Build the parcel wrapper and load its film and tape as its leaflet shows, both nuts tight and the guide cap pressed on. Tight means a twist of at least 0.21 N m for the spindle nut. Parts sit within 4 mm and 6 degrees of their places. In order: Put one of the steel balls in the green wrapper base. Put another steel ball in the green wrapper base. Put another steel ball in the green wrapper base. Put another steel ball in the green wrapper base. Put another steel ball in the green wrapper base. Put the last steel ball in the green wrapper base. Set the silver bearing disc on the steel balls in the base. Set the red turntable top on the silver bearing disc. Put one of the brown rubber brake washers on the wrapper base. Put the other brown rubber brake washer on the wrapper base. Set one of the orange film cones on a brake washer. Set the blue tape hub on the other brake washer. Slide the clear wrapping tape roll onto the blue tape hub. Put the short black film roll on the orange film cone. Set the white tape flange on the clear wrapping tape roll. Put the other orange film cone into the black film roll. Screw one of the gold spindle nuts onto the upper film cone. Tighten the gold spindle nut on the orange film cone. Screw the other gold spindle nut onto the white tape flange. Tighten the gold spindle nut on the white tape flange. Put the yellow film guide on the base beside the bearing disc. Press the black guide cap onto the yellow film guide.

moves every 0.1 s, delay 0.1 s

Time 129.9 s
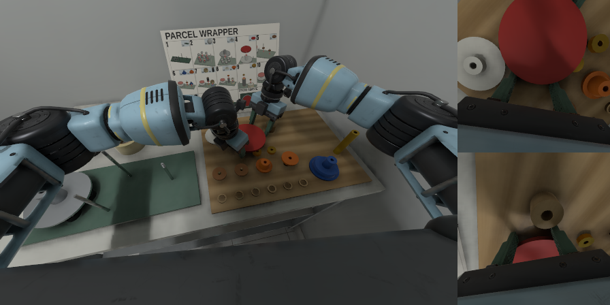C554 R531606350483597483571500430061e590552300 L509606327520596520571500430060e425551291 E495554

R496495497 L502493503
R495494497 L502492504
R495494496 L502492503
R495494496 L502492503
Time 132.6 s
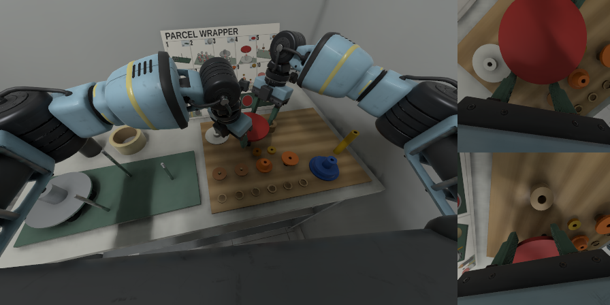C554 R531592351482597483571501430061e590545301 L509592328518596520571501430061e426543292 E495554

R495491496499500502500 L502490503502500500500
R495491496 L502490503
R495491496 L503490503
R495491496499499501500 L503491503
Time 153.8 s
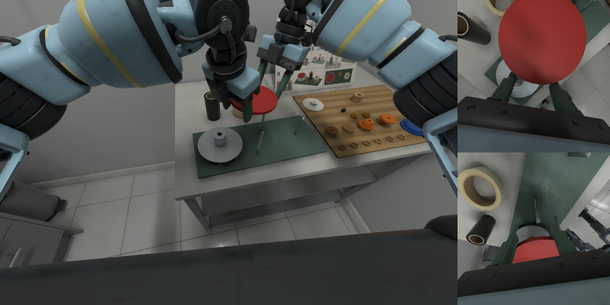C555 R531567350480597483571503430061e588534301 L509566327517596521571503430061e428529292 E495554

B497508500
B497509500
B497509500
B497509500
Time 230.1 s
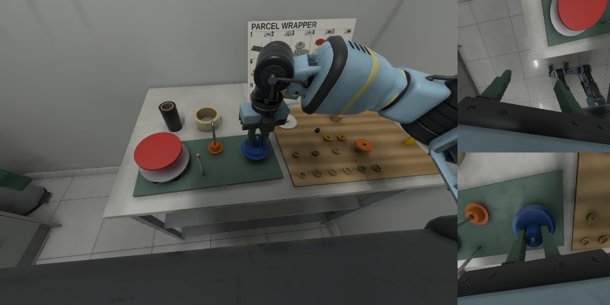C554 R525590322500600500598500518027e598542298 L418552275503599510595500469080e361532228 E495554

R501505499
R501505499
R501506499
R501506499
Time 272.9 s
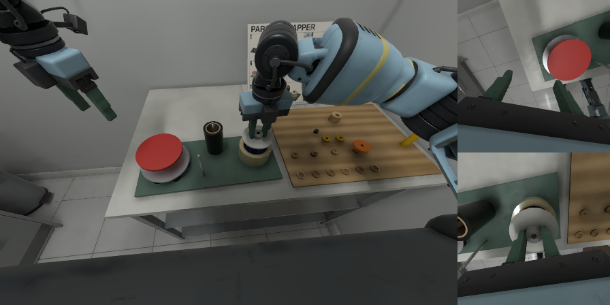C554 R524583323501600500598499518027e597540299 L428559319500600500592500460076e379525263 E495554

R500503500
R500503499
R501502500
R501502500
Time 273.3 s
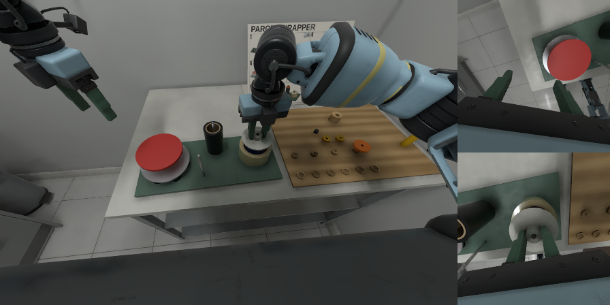C554 R524584323501600500598499518027e597541299 L428559319500600500592500460076e379525263 E495554

R500502500
R500503500
R500503500
R500503500
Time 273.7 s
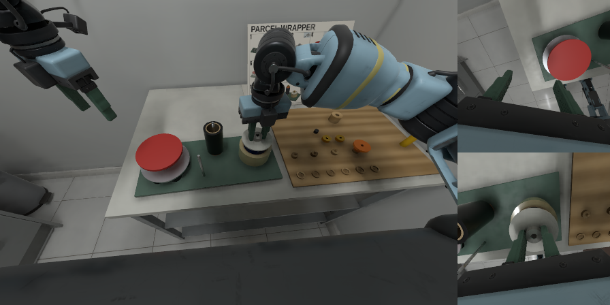C554 R524585323501600500598499518027e597541299 L428559319500600500592500460076e379525263 E495554

R500502500
R500501500
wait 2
R500501500
R500503500
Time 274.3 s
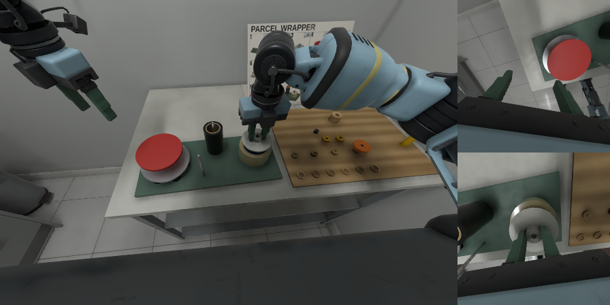C554 R524586323501600500598499518027e597542299 L428559319500600500592500460076e379525263 E495554

R500505500
R500506500
R500506500
R500506499
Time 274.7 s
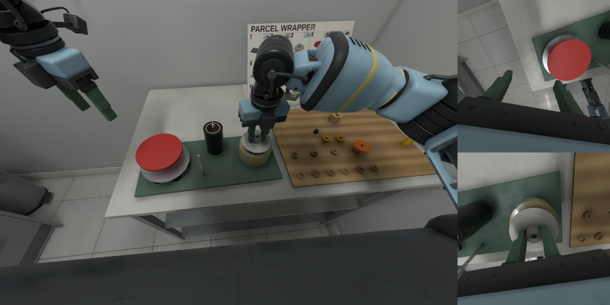C554 R524588323501600500598499518027e597543299 L428559319500600500592500460076e379525263 E495554

R500506499
R500505500
R500505500
R499504500
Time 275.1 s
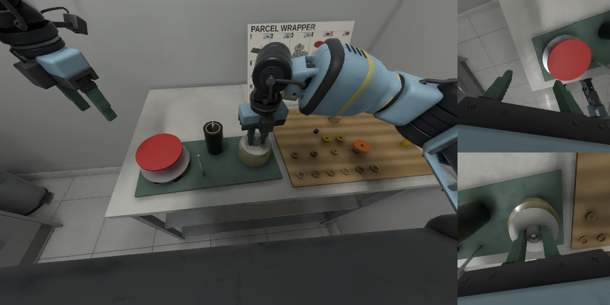C554 R524591323501600500598499518027e597544299 L428559319500600500592500460076e379525263 E495554

R499503500
R500502500
R500502500
R500502500
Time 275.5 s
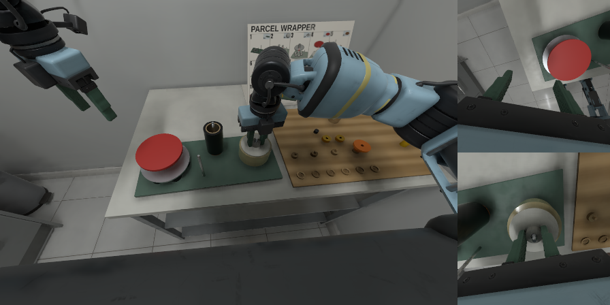C554 R524592323501600500598499518027e597545299 L428559319500600500592500460076e379525263 E495554

R500502500
R500502500
R499503500
R499504500
R500500500
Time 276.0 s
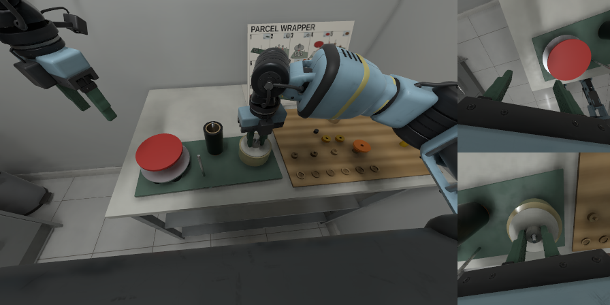C554 R524592323501600500598499518027e597545299 L428559319500600500592500460076e379525263 E495554

hold
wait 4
R500500500500500500519
hold
hold
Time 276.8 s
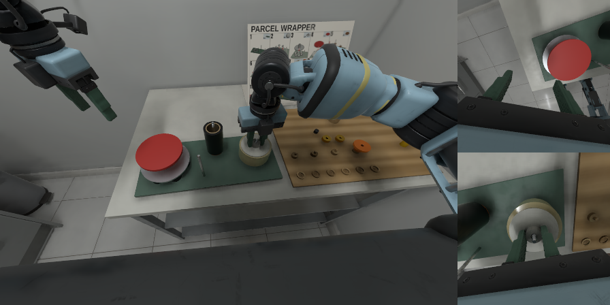C554 R524592323500600500598500518038e597545299 L428559319500600500592500460076e379525263 E495554

hold
hold
hold
R500489500
R500477500
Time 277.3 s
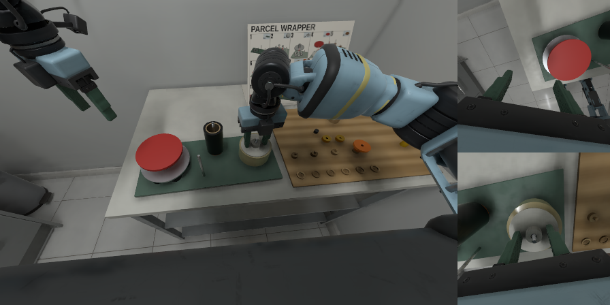C554 R524591323501600500598500518046e597544299 L428559319500600500592500460076e379525263 E495554

R505467500
R512466500500500500503
R526477502500502500500
R538492504499503500503
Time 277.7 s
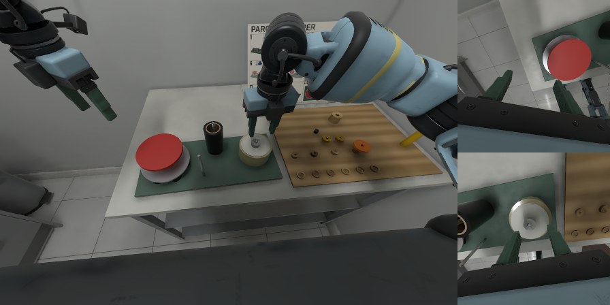C554 R530578323500600500599500517049e601538297 L428559319500600500592500460076e379525263 E495554

R543500504499504500500
R543502503500504500500
R542502502500503500500
R542502502500503500505
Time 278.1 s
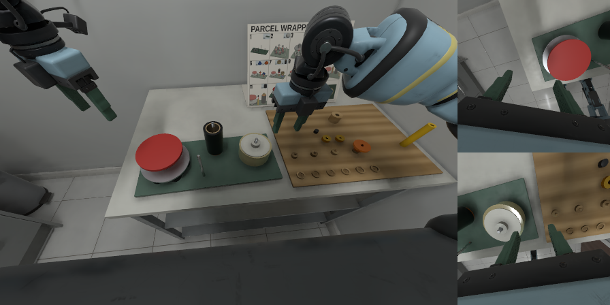C554 R548578325500600500599500512052e615540289 L428559319500600500592500460076e379525263 E495554

R543503503500504500500e528499478
R544503503500504500500
R544503503500503500500
R543503502500503499505
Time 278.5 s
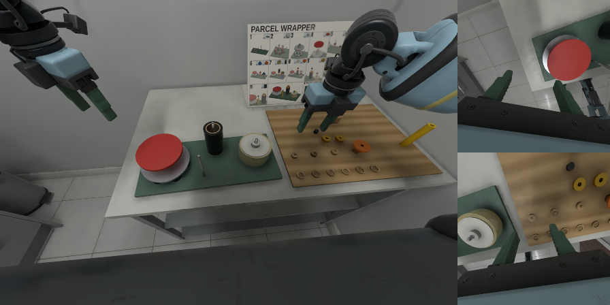C554 R567580326499600500600501506057e627540279 L428559319500600500592500460076e379525263 E495554

R542504503500504499500
R541505504500505500500
R541507503499505500500
R542508502500504500503
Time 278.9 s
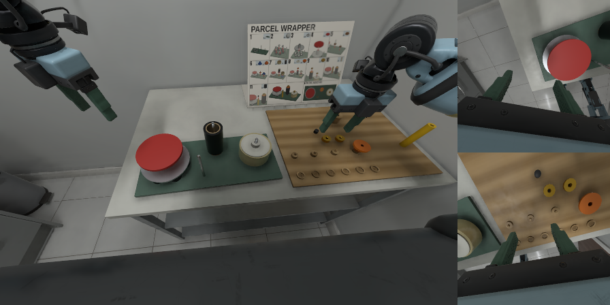C554 R585582327500600499600500500062e635541270 L428559319500600500592500460076e379525263 E495554

R542509503500504500500
R542509503500505500500
R542510503500505499500
R541512502500505499503e509498484
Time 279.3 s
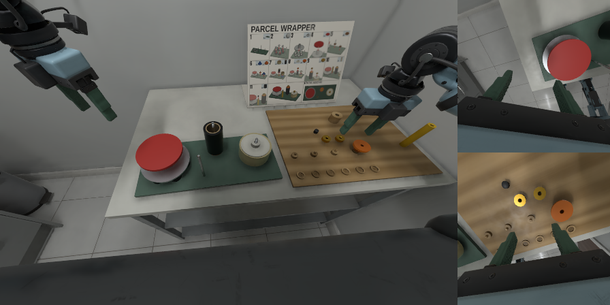C554 R604586328500600499600500493065e640542261 L428559319500600500592500460076e379525263 E495554

R535520502500504500500
R528527502
R517526501
R508518500
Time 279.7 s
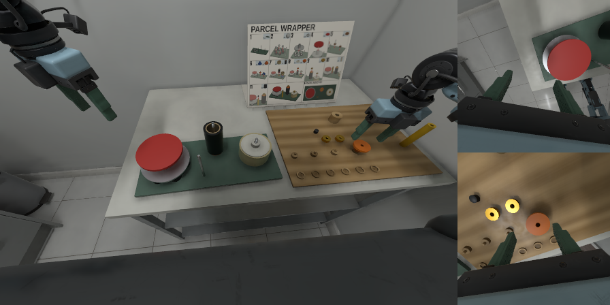C554 R616596329499600499599500489068e643543257 L428559319500600500592500460076e379525263 E495554

R502509500
hold
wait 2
R500502500
R500505499
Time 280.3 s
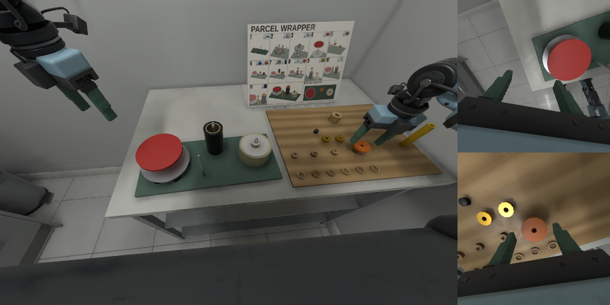C554 R617598329500600499599500489068e643544257 L428559319500600500592500460076e379525263 E495554

R500506499
R500505499
R500505500
R500505500
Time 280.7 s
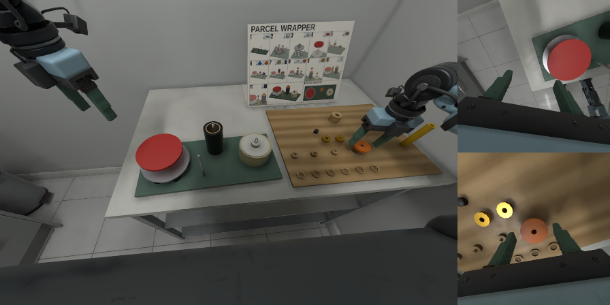C554 R616601329500600499599500489068e643544256 L428559319500600500592500460076e379525263 E495554

R500505500
R500505500
R500504500
R500502500
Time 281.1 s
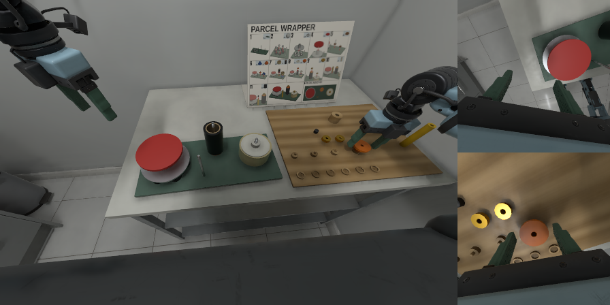C554 R617603329500600499599500489068e643545256 L428559319500600500592500460076e379525263 E495554

R500501500
hold
hold
R500500500500501500493
hold
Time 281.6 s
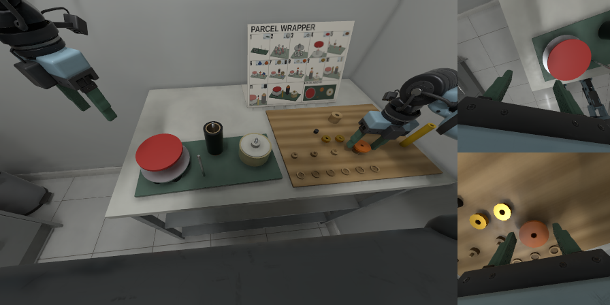C554 R617603329500600499599500489068e643545256 L428559319500600500592500460076e379525263 E495554

R500500500500500500493
R500500500500500500493
R500500500500500500493
R500500500500500500493
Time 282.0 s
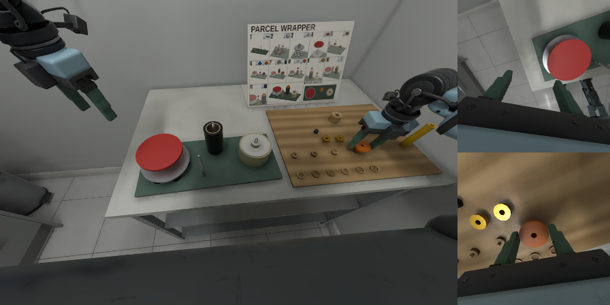C554 R617603329500600499599500489051e643545256 L428559319500600500592500460076e379525263 E495554

R500500500500500500493
hold
R500500500500500500493
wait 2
R500490500
R498479500
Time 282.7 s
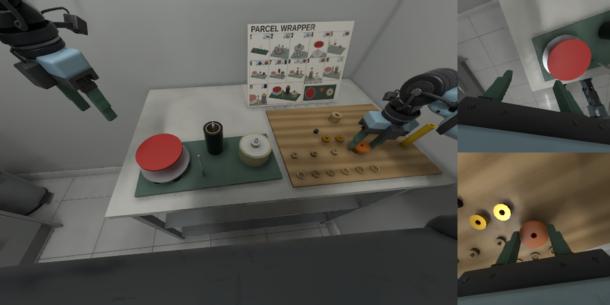C554 R617603329500600499599500489050e643545256 L428559319500600500592500460076e379525263 E495554

R493471500
R487469499500499500500
R477472500500497500500
R469478500500496500500
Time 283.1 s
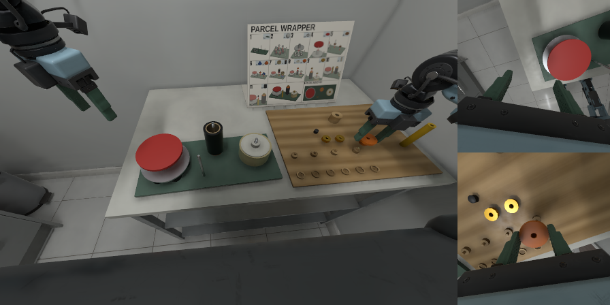C554 R613591329500600500599500490050e642542258 L428559319500600500592500460076e379525263 E495554

R466483499500496500500
R466485499500496500500e491494516
R466486499500496500500e490493517
R466486499500496500500
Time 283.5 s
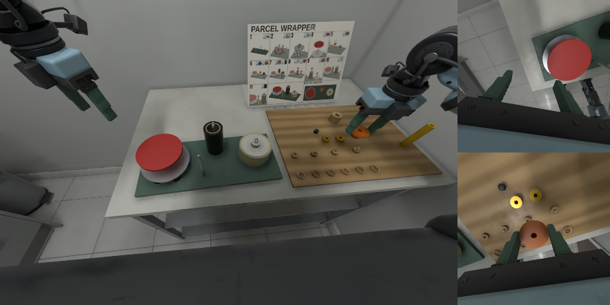C554 R598583328500600500600500496050e638540265 L428559319500600500592500460076e379525263 E495554

R466486499500496500500
R465485500500496500500
R464485500500496500500
R464486500499496500500
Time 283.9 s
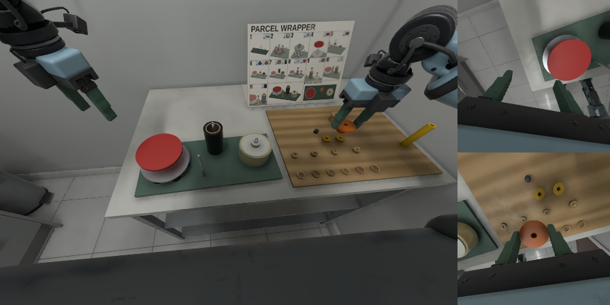C554 R583577328500600500600500502050e632539273 L428559319500600500592500460076e379525263 E495554

R464487500499496500500
R464488501500496501500
R464490501500495501500e480492519
R463492501500495500500e479486518
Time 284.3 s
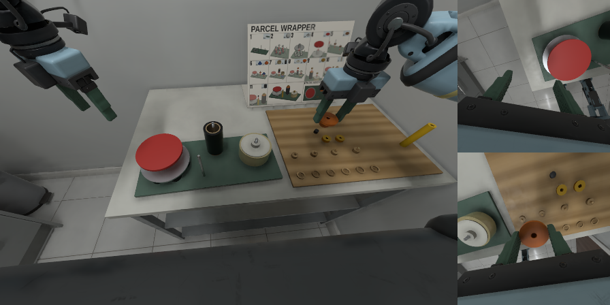C554 R567571328500600500600500508050e624536282 L428559319500600500592500460076e379525263 E495554

R462493501501495500500e477485518
R462495500500495500500e476491518
R462497500500496500500e474494518
R461497500500496500500
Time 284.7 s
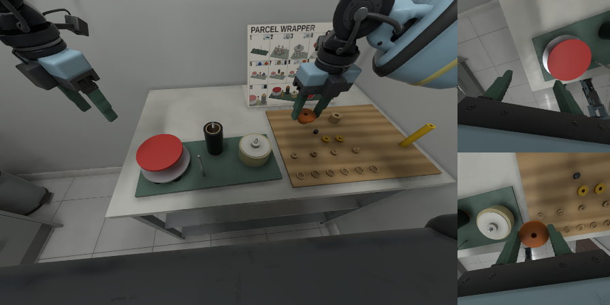C554 R551569328501600500599500516050e613531290 L428559319500600500592500460076e379525263 E495554

R461495500500495501500
R461496499500495501500
R462496500500495500500
R463497500500495500500
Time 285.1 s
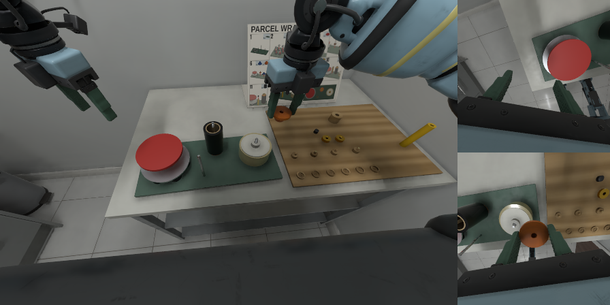C554 R534567328500600500597500522050e600530297 L428559319500600500592500460076e379525263 E495554

R463497501500496500500
R462497501501496500500
R462497500501495500500
R462496500500495501500e466492507
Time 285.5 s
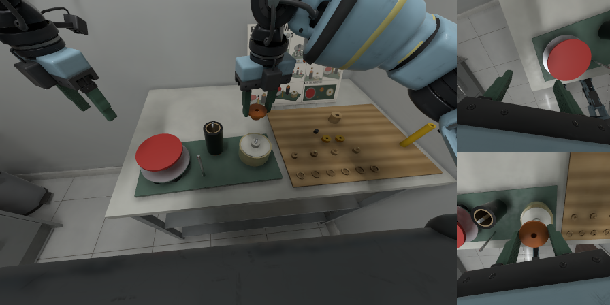C554 R517566328501600500596499529050e585529302 L428559319500600500592500460076e379525263 E495554

R463495500500496501500
R463496500500496500500
R464503500501496500500
R466510500501497500500
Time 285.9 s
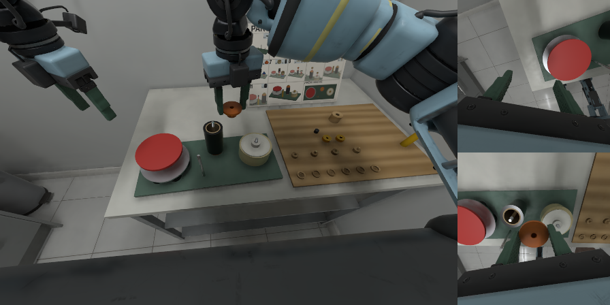C554 R501564328500600499594500535050e570526303 L428558319500600500592500460076e379525263 E495554

R476513500
R487511500500499501500
R495506500
hold
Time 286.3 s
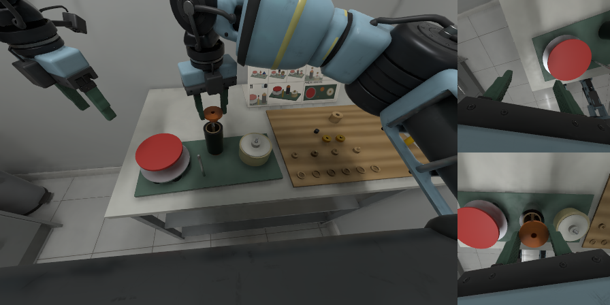C554 R492569328500600500593500538050e564528303 L428558319500600500592500460076e379525263 E495554

hold
hold
R500501500
R499503501
R499505502
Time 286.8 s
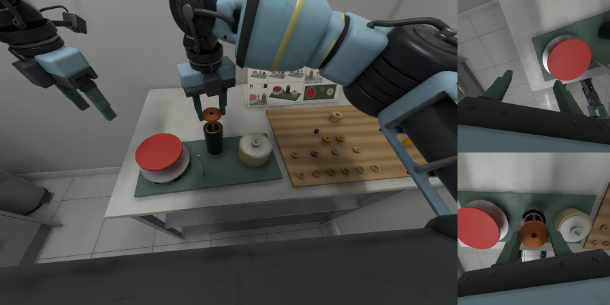C554 R492569328500600500593500538050e564528303 L428558319500600500592500460076e379525263 E495554

R499505501
R499504500
R500503500
R500502500
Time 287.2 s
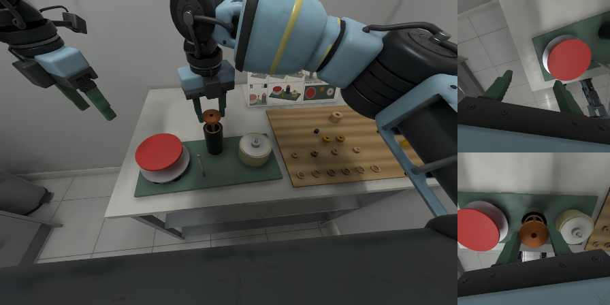C554 R492571329500600500593500538050e564529303 L428558319500600500592500460076e379525263 E495554

R500502500
R500502500
R500502500
R500503500
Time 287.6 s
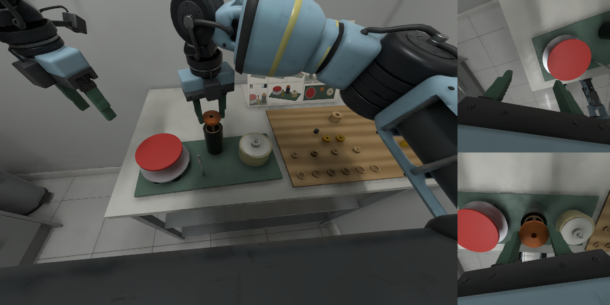C554 R492572329500600500593500538050e564530304 L428558319500600500592500460076e379525263 E495554

R500504500
hold
hold
hold
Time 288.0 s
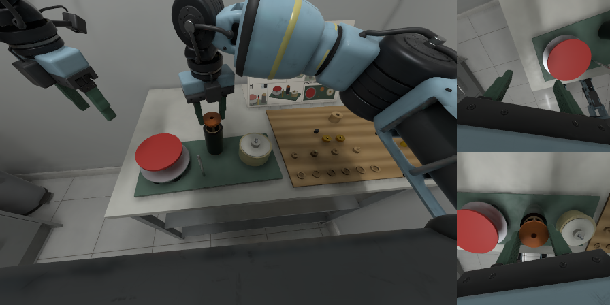C554 R492573329500600500593500538050e564530304 L428558319500600500592500460076e379525263 E495554

R500502500
R500504500
R500505500
R500506500
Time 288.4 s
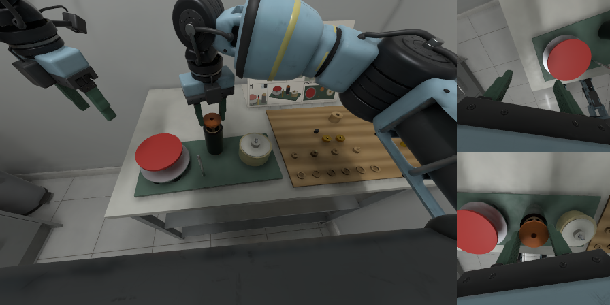C554 R492574329500600500593500538050e564531304 L428558319500600500592500460076e379525263 E495554

R500506500
R500505500
R500505500
R500505500
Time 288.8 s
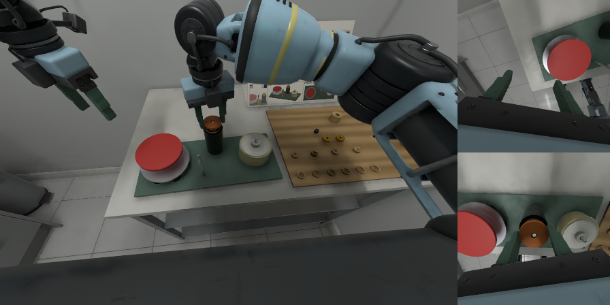C554 R492577329500600500593500538050e564532304 L428558319500600500592500460076e379525263 E495554

R500505500
R500506500
R500505500
R500504500
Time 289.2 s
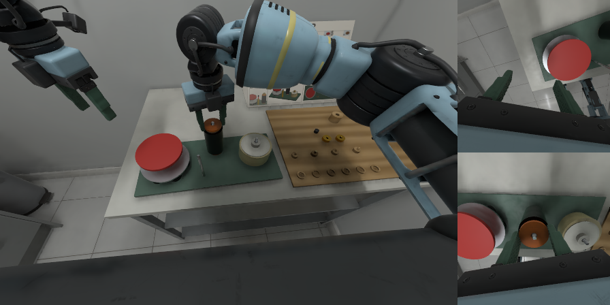C554 R492579329500600500593500538050e565534304 L428558319500600500592500460076e379525263 E495554

R500503500
R499503501
R500502501
R500500500
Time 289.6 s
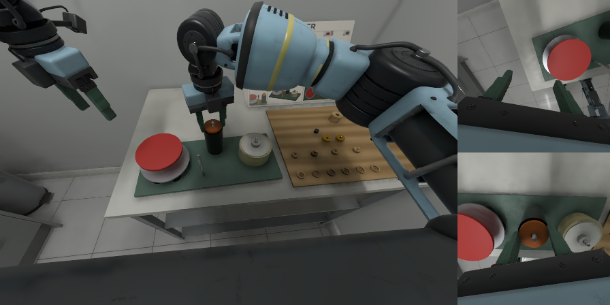C554 R492580329500600500593500538050e564534304 L428558319500600500592500460076e379525263 E495554

hold
hold
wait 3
R500500500500500500516
hold
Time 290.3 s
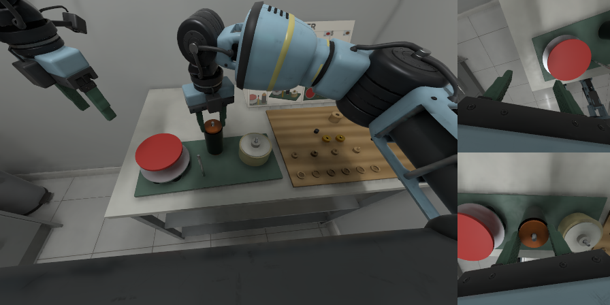C554 R492580329500600500593500538051e565534304 L428558319500600500592500460076e379525263 E495554

hold
hold
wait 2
R499489500
R501477500500500500503
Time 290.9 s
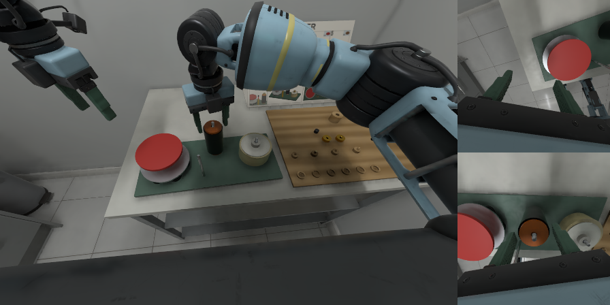C554 R492580329500600500593500538066e564533304 L428558319500600500592500460076e379525263 E495554

R509470501500501499500
R519471502500502499493
R531482503500503500500
R540495504500503500496
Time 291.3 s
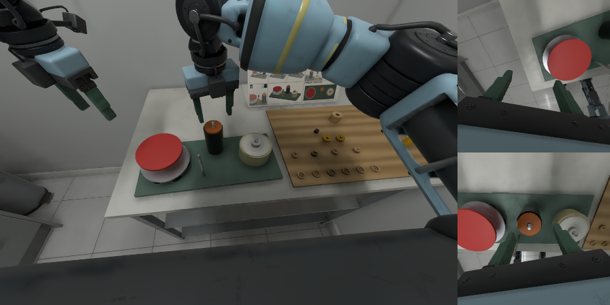C554 R497568329500600500593500536062e571528303 L428558319500600500592500460076e379525263 E495554

R545503506499503500500
R545505506499504500497
R544506505500504500500
R544506505500504500500
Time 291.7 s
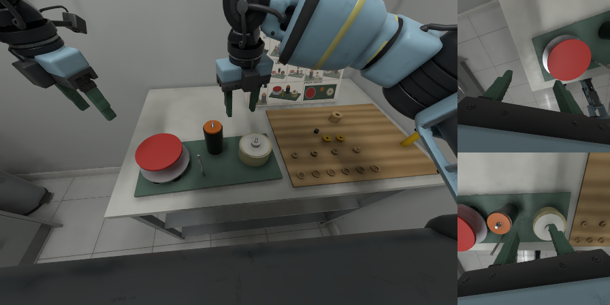C554 R516569332500600500595500531055e588530301 L428558319500600500592500460076e379525263 E495554

R544505504500504499500
R543505504500503499494
R542505504500503500500
R542506505500504500500e530502486
